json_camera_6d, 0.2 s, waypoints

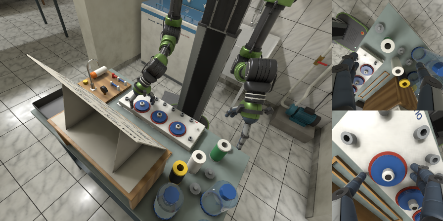R -134 -37 917, -12 64 76, 91 -24 35, 98, tips 0 -57 146, 12 58 147, -12 58 147. L 266 72 639, -12 64 76, -1 76 -65, 126, tips 0 73 146, 12 -73 147, -12 -73 147. Base. Camera 750, 12 -64 -76
{"right": {"position": [-0.134, -0.037, 0.917], "rotation": [-0.408, -0.726, 0.553, 0.906, -0.245, 0.346], "gripper": 0.098, "thumb": [0.000, -0.057, 0.146], "index": [0.012, 0.058, 0.147], "middle": [-0.012, 0.058, 0.147]}, "left": {"position": [0.266, 0.072, 0.639], "rotation": [0.993, 0.088, 0.084, -0.013, 0.763, -0.647], "gripper": 0.126, "thumb": [0.000, 0.073, 0.146], "index": [0.012, -0.073, 0.147], "middle": [-0.012, -0.073, 0.147]}, "base": [0.000, 0.000, 0.000]}

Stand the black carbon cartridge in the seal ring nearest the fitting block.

{"right": {"position": [-0.132, -0.063, 0.894], "rotation": [-0.408, -0.727, 0.553, 0.905, -0.244, 0.348], "gripper": 0.105, "thumb": [0.000, -0.061, 0.145], "index": [0.012, 0.061, 0.146], "middle": [-0.012, 0.061, 0.146]}, "left": {"position": [0.233, 0.088, 0.629], "rotation": [0.993, 0.076, 0.095, 0.004, 0.764, -0.645], "gripper": 0.120, "thumb": [0.000, 0.069, 0.146], "index": [0.012, -0.068, 0.147], "middle": [-0.012, -0.068, 0.147]}, "base": [0.000, 0.000, 0.000]}
